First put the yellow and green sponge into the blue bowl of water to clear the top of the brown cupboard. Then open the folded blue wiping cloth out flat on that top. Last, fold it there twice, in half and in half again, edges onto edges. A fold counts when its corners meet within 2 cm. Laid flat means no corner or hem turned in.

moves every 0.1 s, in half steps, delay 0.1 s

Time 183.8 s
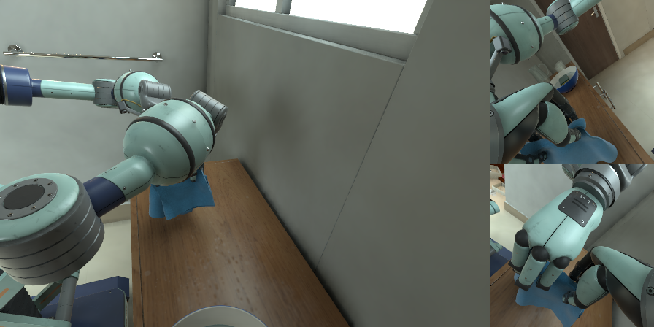C533 R478600381505599487462514592010t515532625i522558626m504557626r487550621e453556293 L461597372506598484463518591011t514467624i521441626m504442625r487447622e392577455

hold
hold
hold
hold
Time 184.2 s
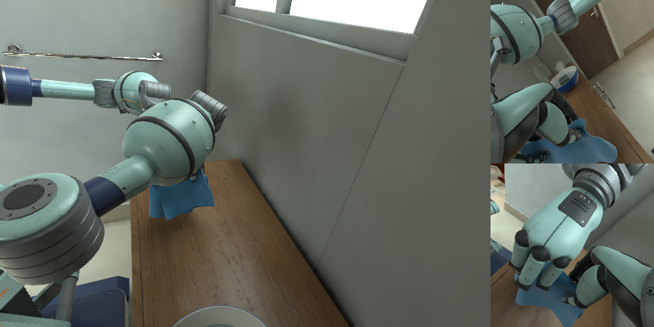C533 R478600381505599487462514592010t515532625i522558626m504557626r487550621e453556293 L461597372506598484463518591011t514467624i521441626m504442625r487447622e392577455

hold
R497508499487500494500e501488535 L497508499490500495500
R497520499473500488500e502484558 L497520497478500490500
R499526496466500486500e499484561 L498528492471500488500
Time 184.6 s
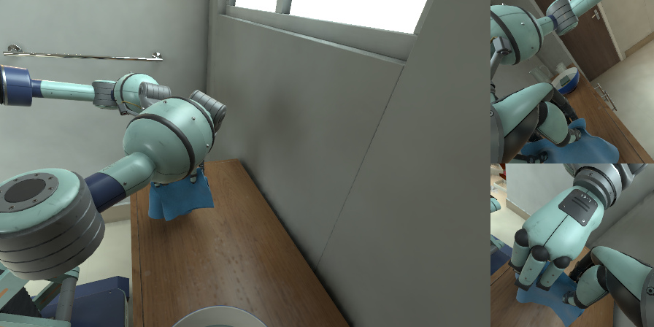C533 R479601381507598481463520591011t515532625i522558626m504557626r487550621e453555294 L461598372509597479463523590011t514467624i521441626m504442625r487447622e391578456

R501530489469500487500e499496555 L500532485471502488500
R505528477475500489500 L503532478478500490500
R509530470483500493500 L507532468486500494500
R510530465 L509530463491500497500
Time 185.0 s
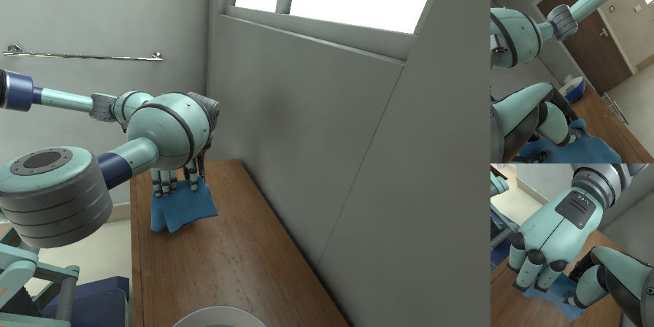C533 R480607377515591462465541584010t515532625i522558626m504557626r487550621e453552300 L463605368516591462466541584010t514467624i521441626m504442625r487446622e386590457

R510530465497500499500 L510530465
R512528465 L510530465
R509528470 L509528468502500499500
R504526480504500501500 L501526479507500502500
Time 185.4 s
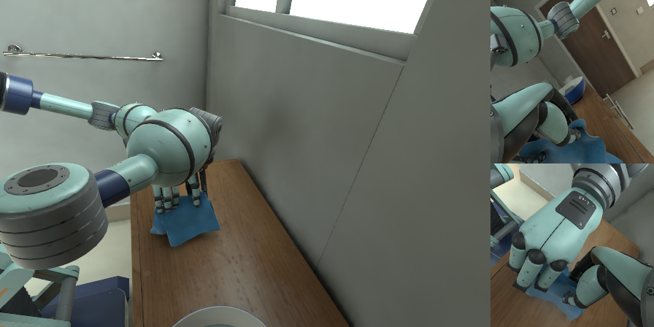C533 R483614370516590459466544583010t515532625i522558626m504557626r487550621e453555296 L466611361516590459466544583010t514467624i521441626m504442625r487446622e387596452

R500524494512500505500 L498524494512500505500
R495526504519500507500 L496524506519500507500
R493526511524500509500 L492526509524500509500
R494524508526500510500m500498499 L492524509526498510500e523468486
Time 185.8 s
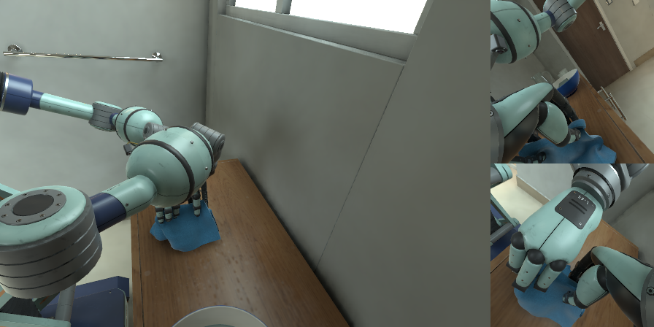C533 R483620370513594469464534587010t515532625i522558626m504557626r487550621e453560292 L466617361513594468465534587010t514467624i521441626m504442625r487446622e389595449

R497520503525500511500 L494520506526498510500t501498500
R498512501516500505500 L495510504517500507500
hold
hold
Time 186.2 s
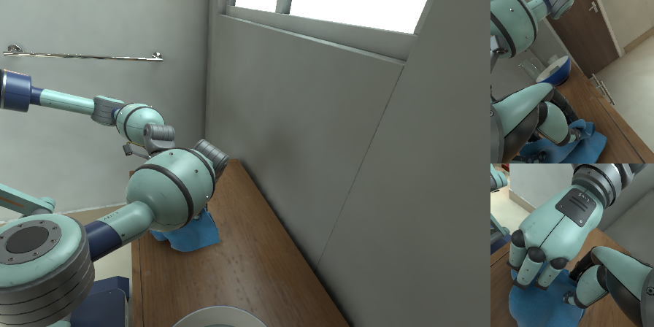C533 R483624372507598483463519591010t515532625i522558626m503557626r487550621e452566287 L465622362507598482463519591010t514467625i521441626m504442625r487446622e393589448

Lr500501500
hold
R497498497
hold
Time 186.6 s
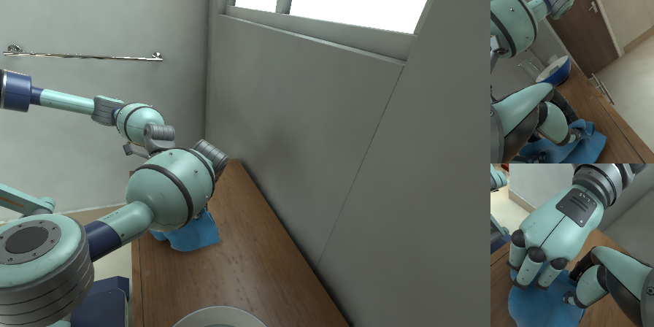C533 R483624372507598482463519591010t515532625i522558626m503557626r487550621e452566287 L465621363507598482463519591010t514467625i521441626m504442625r487447622e393589448

hold
hold
R496488499488500495500 L497488497488500495500
R496476499474500492500 L497478497475500489500
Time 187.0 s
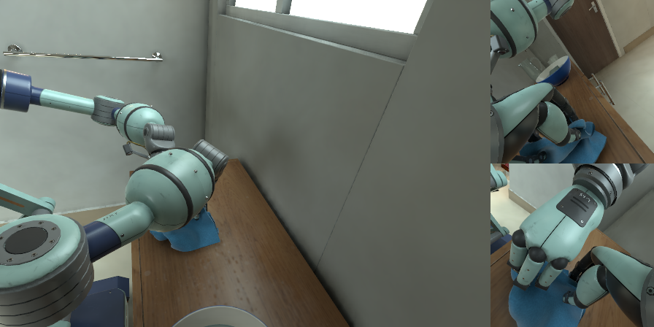C533 R483624371508598482463520591010t515532625i522558626m503557626r487550621e452566287 L465621362507598481463520591010t514467625i521441626m504442625r487447622e393589448

R497466499467500488500e506458565 L496470495469500487500e489526504
R498462494466500486500 L498464492466500486500e480544498
R500460487465500484500 L500462485463500484500e481554487
R501464483463500484500 L501466483464500486500
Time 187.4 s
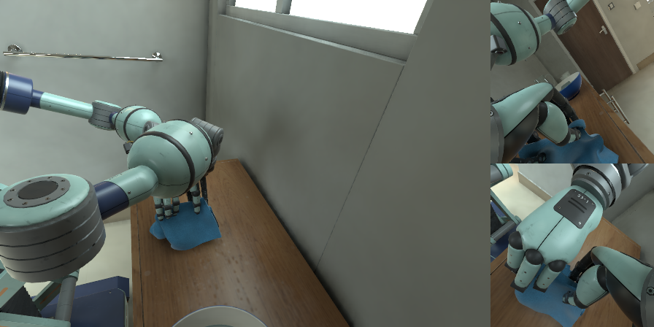C533 R483617370516590459466544583010t515532626i521558626m504556625r487550621e453557294 L466614361517590459466544583010t514467625i521442626m504442625r487447622e388595450

R504468486464500486500 L503470484464500486500
R501478489467500488500 L502480487466500486500
R500488494478500490500 L499490492478500490500
R499494496
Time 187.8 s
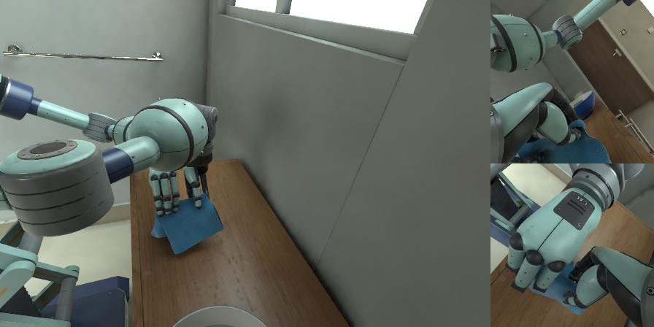C533 R485611367525575439471566570010t515532626i521558626m504556625r487550621e452550303 L467609357525575439472566570010t514467625i521442626m504442625r487447622e383606448

hold
hold
hold
R496498499
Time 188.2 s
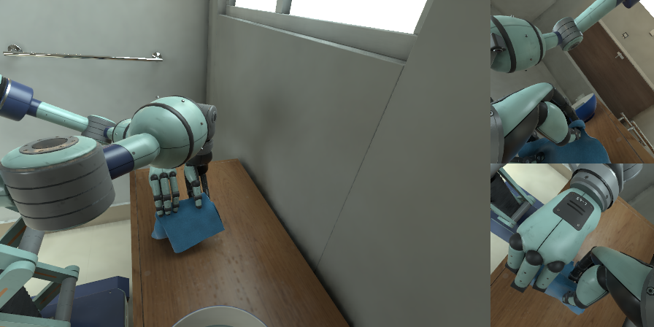C533 R485611366525574438472567569010t515532626i521558626m504556625r487550621e452550305 L467608357525574438472567569010t514467625i521442626m504442625r487447622e382608447

hold
hold
hold
hold
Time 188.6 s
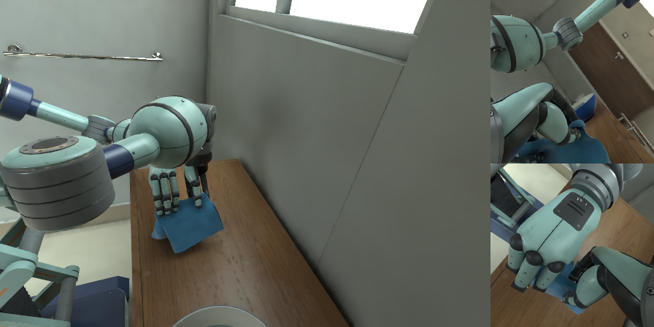C533 R485611366525574438472567569010t515532626i521558626m504556625r487550621e452550304 L467608357525574438472567569010t514467625i521442626m504442625r487447622e382608447

hold
hold
hold
hold
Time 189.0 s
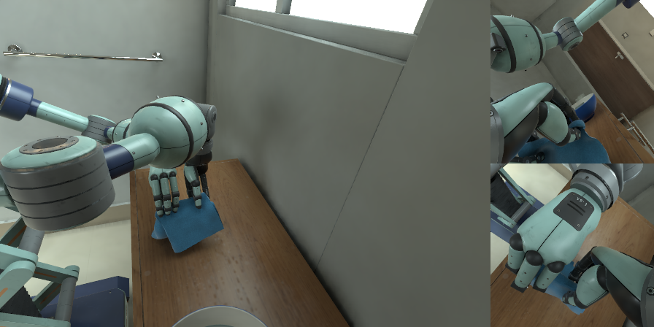C533 R485611366525574438472567569010t515532626i521558626m504556625r487550621e452550304 L467608357525574438472567569010t514467625i521442626m504442625r487447622e382608447

hold
hold
hold
hold
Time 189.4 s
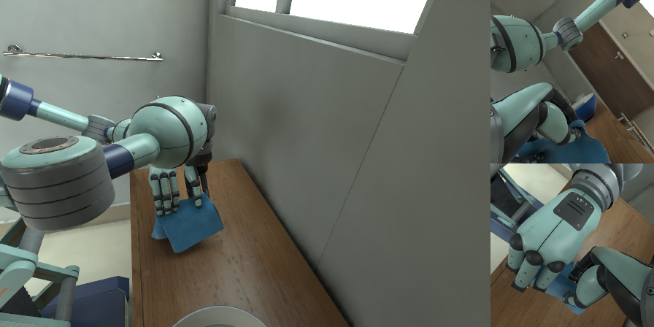C533 R485611366525574438472567569010t515532626i521558626m504556625r487550621e452550304 L467608357525574438472567569010t514467625i521442626m504442625r487447622e382608447

hold
hold
hold
hold
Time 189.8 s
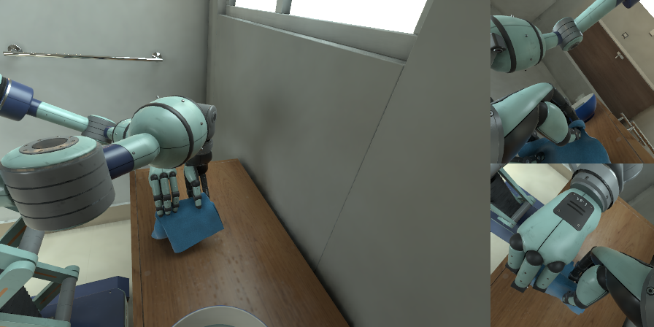C533 R485611366525574438472567569010t515532626i521558626m504556625r487550621e452550304 L467608357525574438472567569010t514467625i521442626m504442625r487447622e382608447

hold
hold
hold
hold
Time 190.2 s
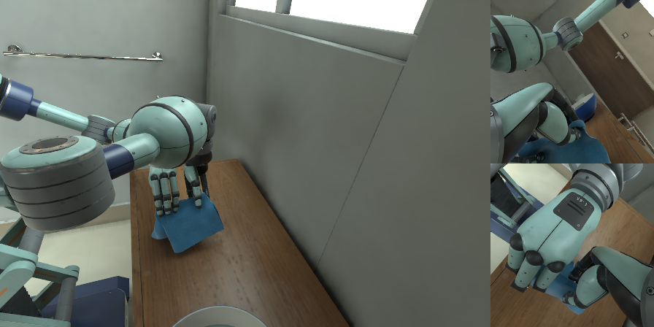C533 R485611366525574438472567569010t515532626i521558626m504556625r487550621e452550304 L467608357525574438472567569010t514467625i521442626m504442625r487447622e382608447

hold
R495508504512500505500 L495502504513500506500
R492520509526500510500 L492508509526500510500
R492530513533500512500 L490512516533500512500
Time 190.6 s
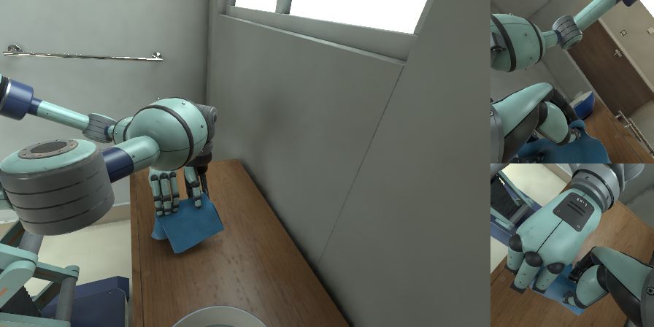C533 R484612367523578442470562572010t515532626i521558626m504556625r487550621e452550303 L467609358523578442471562573010t514467625i521442626m504442625r487447622e383606447

R490534520534500514500 L488518521534500514500
R487534525536500514500e501546491 L486520528536498514500e516474499
R487532525536500514500e501546491 L486522530536498514500e523450505
R488530521536500514500 L486524523536500514500
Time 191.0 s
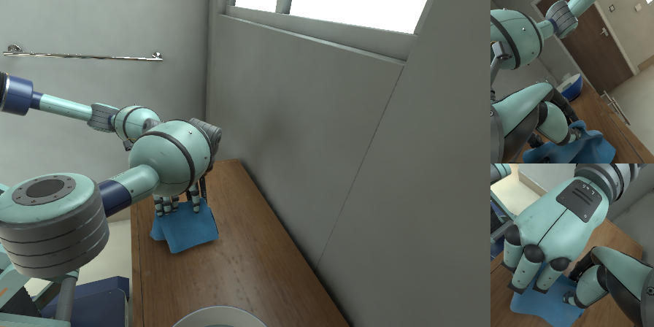C533 R482620373515592464465539585010t515533625i522558626m503557626r487550621e453558296 L464614363515592464465539585010t514467625i521442626m504442625r487447622e387597451

R490528516536500514500 L492524520536500514500
R494524506534500514500 L492528507534500514500
R499518496531500513500t500504499 L497524499531500513500
R505512482526500510500 L505520484526500510500
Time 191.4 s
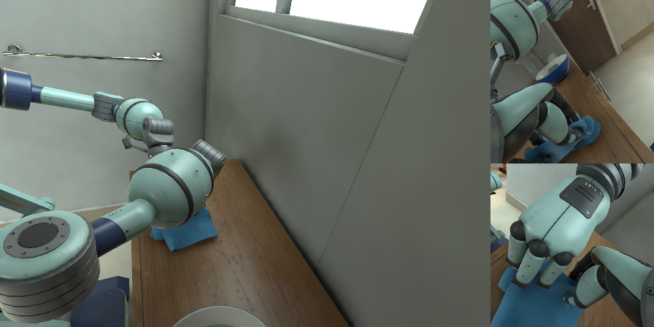C533 R480626377504599488462513592010t515533625i522558626m503557626r487550621e452567289 L463621367505599488463513592010t514467625i521442626m504442625r487447622e391587451

R509506470519500507500 L510516472519500507500
R511504463511500503500 L509512463511500503500
R510504467 L510508467
R504502480 L506504479
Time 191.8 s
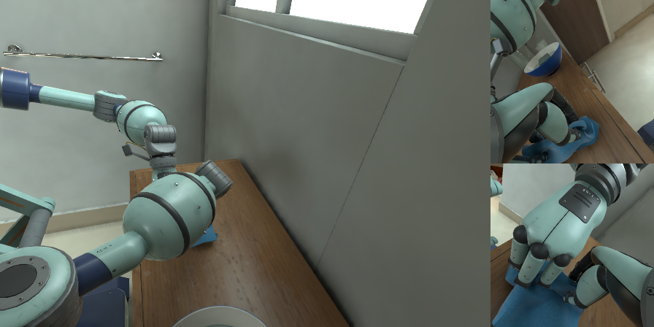C533 R483627371500600500462500593010t515533625i522558626m503557626r487550621e451573281 L465624362500600500463500593010t514467625i521442626m504442625r487447622e398583443

L499502492
R497500499
hold
hold
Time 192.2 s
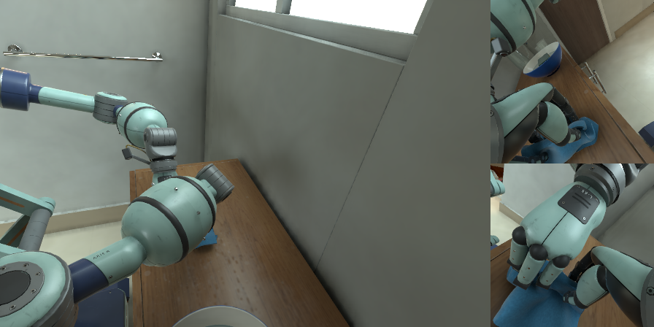C533 R483628370500600500462500593010t515533625i522558626m503557626r487550621e450574279 L466624360500600500463500593010t514467625i521442626m504442625r487447622e399583440

hold
hold
R501496491 L499496492
R505494482e505498515 L505494482
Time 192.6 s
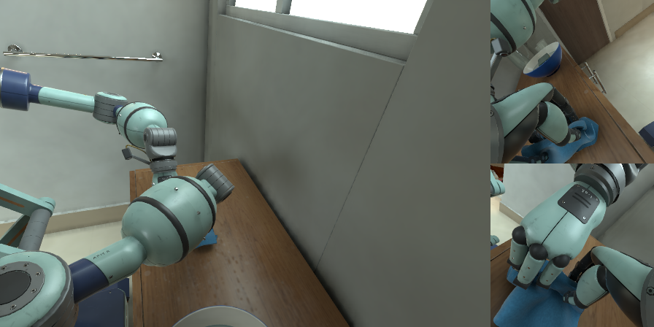C533 R483628370500600500462500593010t515533625i522558626m503557626r487550621e450574280 L466624360500600500463500593010t514467625i521442626m504442625r487447622e399583440

R508494472 L508492474
R509496468 L509494470
R509498468 L509498470
R508502472 L507500470500500500500
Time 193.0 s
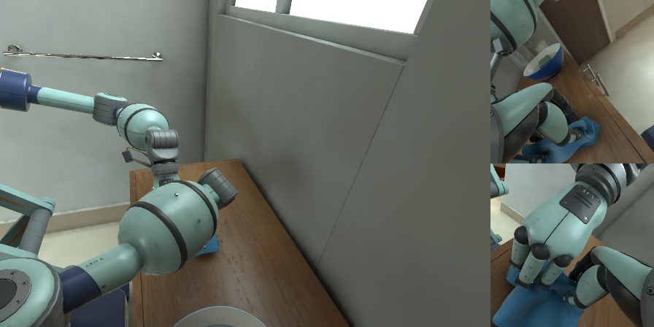C533 R486627364500600500462500593010t515533625i522558626m503557626r487550621e450573276 L468623355500600500463500593010t514467625i521442626m504442625r487447622e401582436

R506502479 L506502479
R502502487 L502502487
R499500492
R497500497 L497500497
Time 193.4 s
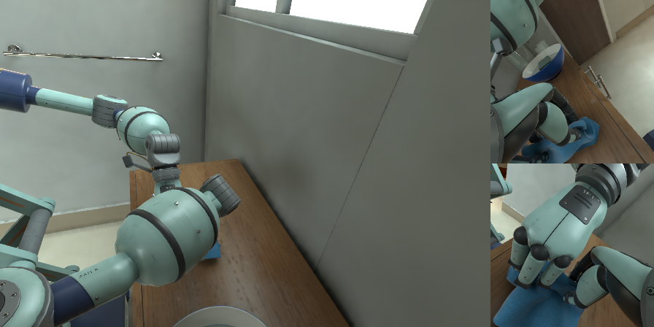C533 R487627361500600500462500593010t515533625i522558626m503557626r487550621e449573274 L469624351500600500463500593010t514467625i521442626m504442625r487447622e403582431

L497500499
hold
hold
hold
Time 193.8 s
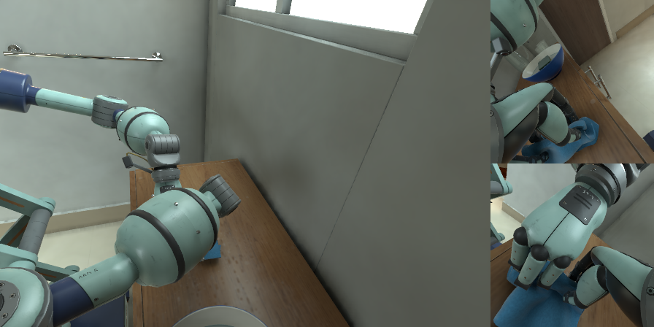C533 R487627360500600500462500593010t515533625i521558626m503557626r487550621e449573274 L469624351500600500463500593010t514467625i521442626m504442625r487447622e403582431

hold
hold
hold
hold
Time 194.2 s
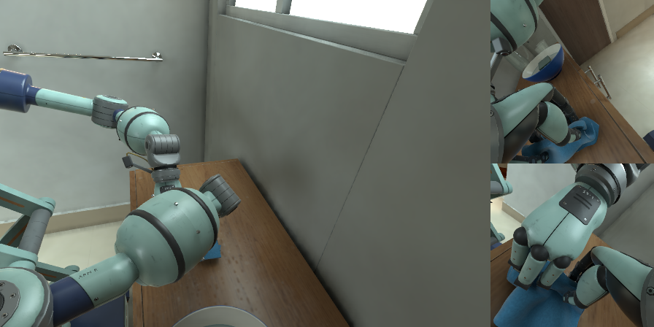C533 R487627361500600500462500593010t515533625i521558626m503557626r487550621e449573274 L469624351500600500463500593010t514467625i521442626m504442625r487447622e403582431

hold
hold
hold
hold
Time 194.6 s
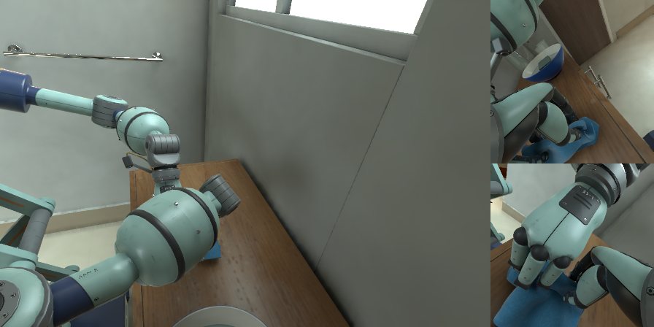C533 R487627361500600500462500593010t515533625i521558626m503557626r487550621e449573274 L469624351500600500463500593010t514467625i521442626m504442625r487447622e403582431

hold
hold
hold
hold
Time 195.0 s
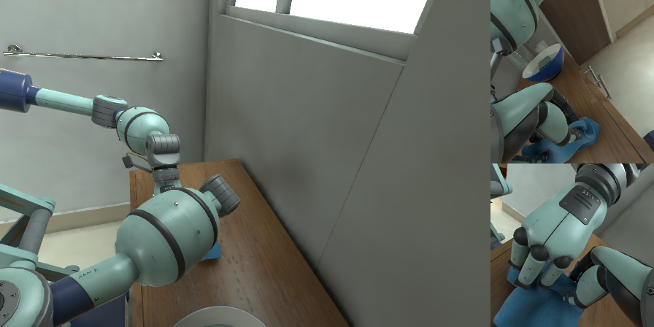C533 R487627361500600500462500593010t515533625i521558626m503557626r487550621e449573274 L469624351500600500463500593010t514467625i521442626m504442625r487447622e403582431

hold
hold
hold
hold
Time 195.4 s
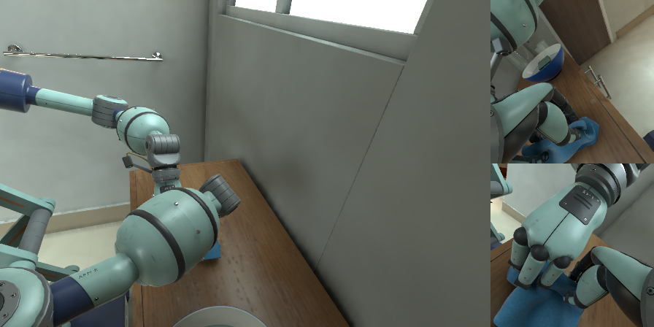C533 R487627361500600500462500593010t515533625i521558626m503557626r487550621e449573274 L469624351500600500463500593010t514467625i521442626m504442625r487447622e403582431

hold
hold
hold
hold
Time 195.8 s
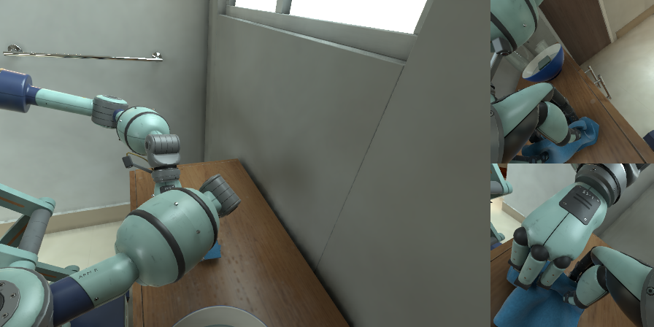C533 R487627361500600500462500593010t515533625i521558626m503557626r487550621e449573274 L469624351500600500463500593010t514467625i521442626m504442625r487447622e403582431

hold
hold
hold
R497488499 L497486499e506488492
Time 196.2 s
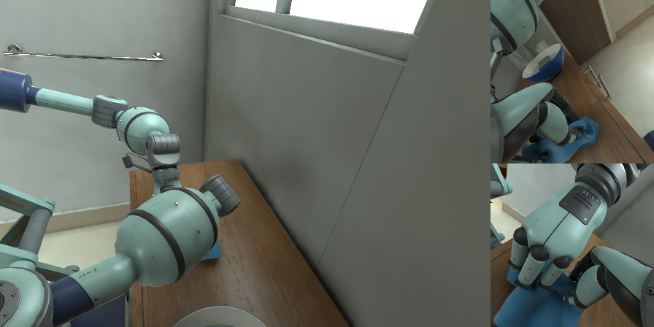C533 R487627361500600500462500593010t515533625i521558626m503557626r487550621e449573274 L469624351500600500463500593010t514467625i521442626m504442625r487447622e403582431

R499476496 L497474497e509484489
R501466491 L499462492
R501462485 L501460485
R505468475 L507464477e514472470
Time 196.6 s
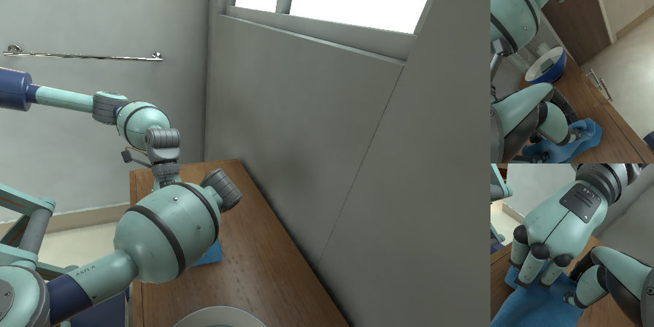C533 R488623360500600500462500593010t515533625i522558626m503557626r487550621e449571273 L470619350500600500463500593010t514467625i521442626m504442625r487447622e404579431

R509480468 L509476470e516468463
R510494467 L510490467e516470459
R509504470 L509504470e512482460
R507516477 L506516479e507500468
